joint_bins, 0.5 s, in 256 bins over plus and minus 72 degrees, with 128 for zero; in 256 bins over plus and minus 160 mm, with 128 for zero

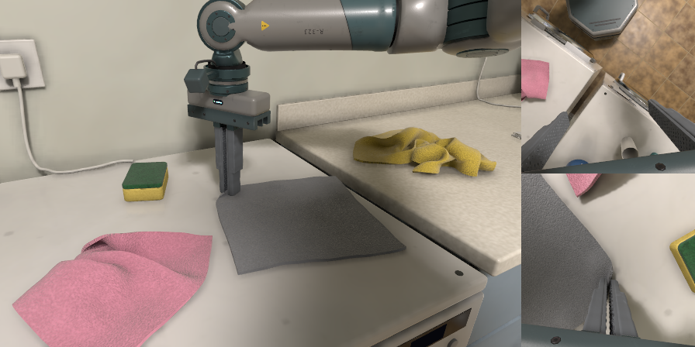R joints 24 71 -29 94 -108 88 -62, 498 -597 18, 0 0 -100, 97 -25 0, 5. L joints 100 11 -85 88 -81 97 -101, 593 -37 288, 0 0 -100, 0 100 0, 128. Torso joints 762. Camera 279 -72 307, 27 -86 -42, -95 -30 1

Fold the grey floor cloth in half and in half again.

126 136 135 155 137 137 188 14 128 128 128 128 128 128 128 255 128
